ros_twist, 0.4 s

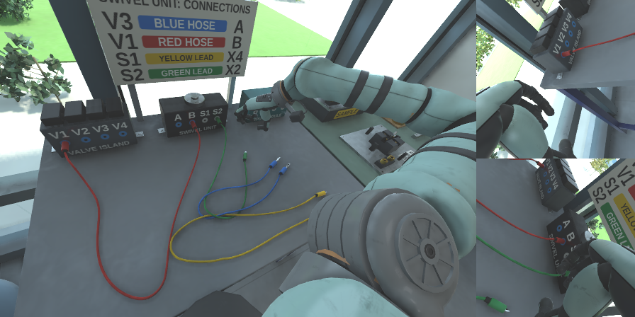R 419 -420 123, 4 -5 -100, 88 47 1, 22, tips 14 15 91, 14 64 92, 6 36 62. L 623 215 131, 0 0 -100, -55 83 0, 22, tips 14 -15 91, 13 -64 92, 6 -37 62. Base. Head -44 39. Camera 172 -61 457, 40 -54 -74, -68 -72 16

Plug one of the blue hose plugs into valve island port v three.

right_twist: {linear: {x: -0.164, y: -0.122, z: -0.112}, angular: {x: -0.06, y: 0.00, z: -0.66}}
right_gripper: {position: 0.022}
right_thumb: {thumb_x: 0.000, thumb_y: 0.000, thumb_z: 0.000}
right_index: {index_x: 0.000, index_y: 0.000, index_z: 0.000}
right_middle: {middle_x: 0.000, middle_y: 0.000, middle_z: 0.000}
left_twist: {linear: {x: 0.000, y: 0.000, z: 0.000}, angular: {x: 0.00, y: 0.00, z: 0.00}}
left_gripper: {position: 0.022}
left_thumb: {thumb_x: 0.000, thumb_y: 0.000, thumb_z: 0.000}
left_index: {index_x: 0.000, index_y: 0.000, index_z: 0.000}
left_middle: {middle_x: 0.000, middle_y: 0.000, middle_z: 0.000}
cmd_vel: {linear: {x: 0.000, y: 0.000}, angular: {z: 0.000}}
head: {pan: 0.00, tilt: 0.00}
